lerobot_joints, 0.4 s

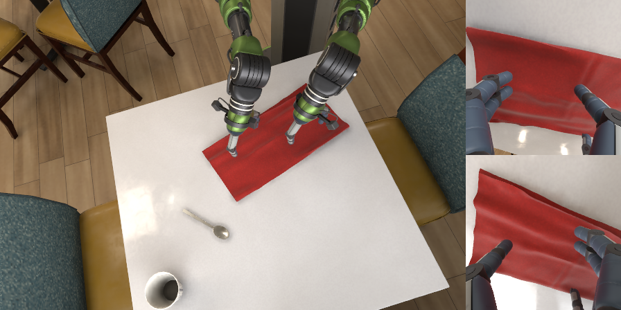R joints -38 22 78 -25 -68 -139, 559 98 48, -1 0 -100, -100 0 1, 89, tips 0 -54 146, 12 52 147, -12 52 147. L joints 8 -9 116 19 -72 150, 457 242 48, -1 1 -100, 93 -37 -2, 89, tips 0 54 146, 12 -51 146, -12 -52 147. Torso joints 607. Camera 886 342 879, -29 -27 -92, -48 87 -10
{"right_j1.pos": -37.9, "right_j2.pos": 21.5, "right_j3.pos": 77.7, "right_j4.pos": -25.1, "right_j5.pos": -68.0, "right_j6.pos": -138.9, "right_grip.pos": 70, "right_thumb_x.pos": 0.0, "right_thumb_y.pos": -54.1, "right_thumb_z.pos": 145.8, "right_index_x.pos": 11.5, "right_index_y.pos": 51.6, "right_index_z.pos": 146.5, "right_middle_x.pos": -11.5, "right_middle_y.pos": 52.3, "right_middle_z.pos": 146.6, "left_j1.pos": 8.1, "left_j2.pos": -9.3, "left_j3.pos": 115.6, "left_j4.pos": 19.0, "left_j5.pos": -71.9, "left_j6.pos": 150.0, "left_grip.pos": 70, "left_thumb_x.pos": 0.0, "left_thumb_y.pos": 54.0, "left_thumb_z.pos": 145.7, "left_index_x.pos": 11.5, "left_index_y.pos": -51.3, "left_index_z.pos": 146.4, "left_middle_x.pos": -11.5, "left_middle_y.pos": -52.3, "left_middle_z.pos": 146.7, "t1.pos": 607.1}

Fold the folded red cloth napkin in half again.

{"right_j1.pos": -42.4, "right_j2.pos": 18.0, "right_j3.pos": 82.7, "right_j4.pos": -32.8, "right_j5.pos": -79.1, "right_j6.pos": -122.9, "right_grip.pos": 42, "right_thumb_x.pos": 0.0, "right_thumb_y.pos": -34.9, "right_thumb_z.pos": 145.7, "right_index_x.pos": 11.5, "right_index_y.pos": 31.7, "right_index_z.pos": 146.4, "right_middle_x.pos": -11.5, "right_middle_y.pos": 32.5, "right_middle_z.pos": 146.5, "left_j1.pos": 7.7, "left_j2.pos": -2.4, "left_j3.pos": 108.5, "left_j4.pos": 20.2, "left_j5.pos": -72.6, "left_j6.pos": 147.8, "left_grip.pos": 41, "left_thumb_x.pos": 0.0, "left_thumb_y.pos": 34.9, "left_thumb_z.pos": 145.6, "left_index_x.pos": 11.5, "left_index_y.pos": -31.7, "left_index_z.pos": 146.3, "left_middle_x.pos": -11.5, "left_middle_y.pos": -33.0, "left_middle_z.pos": 146.5, "t1.pos": 607.1}
